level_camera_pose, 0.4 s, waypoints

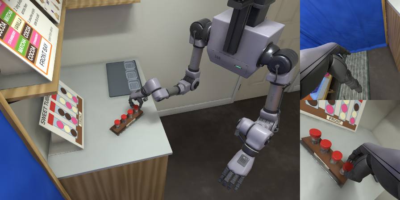R -89 967 940, -3 100 -4, -91 -1 41, 26, tips 15 26 124, 22 67 126, 5 66 124, -12 43 56, -28 41 51. L 354 887 449, 0 100 0, 72 0 69, 96, tips 15 12 123, 26 -105 124, 5 -106 125, -16 -106 122, -40 -102 103. Base. Camera 1040, 0 70 72, 100 0 0
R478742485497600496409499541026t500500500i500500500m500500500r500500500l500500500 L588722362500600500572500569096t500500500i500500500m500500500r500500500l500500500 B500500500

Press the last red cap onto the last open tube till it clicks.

R478740485497600496409499541011t503524492i499486496m500490496
